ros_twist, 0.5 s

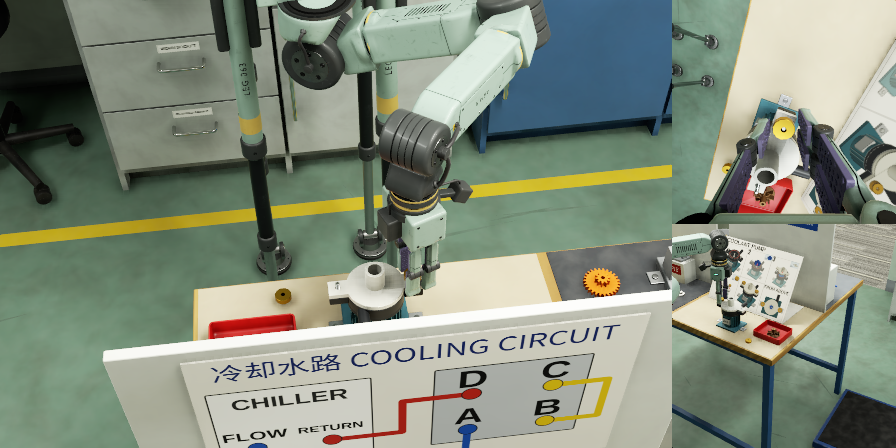R 704 54 120, 0 0 -100, 96 29 0, 33. Camera 1504 -140 1115, -67 8 -73, 17 98 -5

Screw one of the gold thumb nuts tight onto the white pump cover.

twist: {linear: {x: 0.000, y: 0.000, z: 0.000}, angular: {x: 0.00, y: 0.00, z: -0.17}}
gripper: {position: 0.014}
